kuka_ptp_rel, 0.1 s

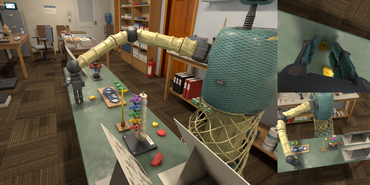R joints 112 56 40 70 114 66 15, 813 -647 779, 0 0 -100, -20 -98 0, 43. Torso joints 556. Base. Camera 1103 365 1316, -57 -70 -44, -78 62 3

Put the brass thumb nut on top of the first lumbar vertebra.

PTP_REL {A1 -0.18, A2 0.05, A3 -0.04, A4 0.10, A5 -0.04, A6 -0.26, A7 0.05}
